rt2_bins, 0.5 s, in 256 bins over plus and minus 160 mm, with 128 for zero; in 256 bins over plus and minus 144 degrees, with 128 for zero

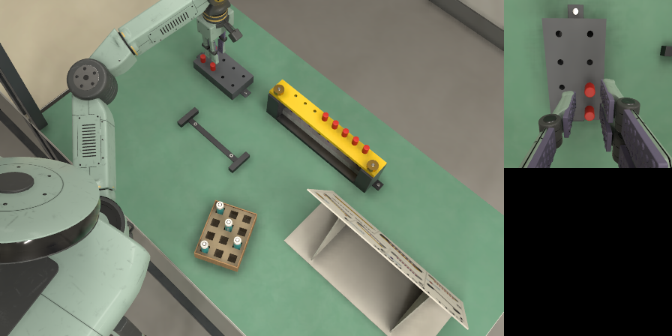R 826 95 128, 0 -1 -100, -98 21 0, 24. Base. Camera 49 -445 1367, 38 20 -90, 52 -85 3

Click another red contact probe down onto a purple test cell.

0 128 137 104 128 128 128 203 128 128 128
